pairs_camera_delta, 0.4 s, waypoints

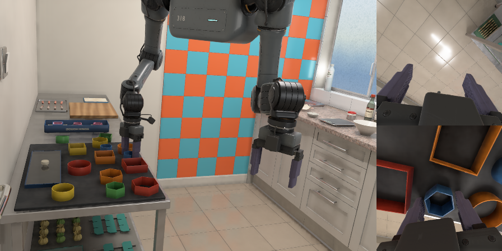R -232 112 1384, -9 96 25, -72 -24 65, 58. L 218 129 889, -9 96 26, -79 -23 57, 94. Base. Camera 524, 9 -96 -26

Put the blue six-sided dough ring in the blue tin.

R: position x=+0 y=-1 z=+0 rotation rx=+0.5 ry=+0.0 rz=+0.1 grip=-3 | base forward=+0 left=+0 turn_left=+0.0
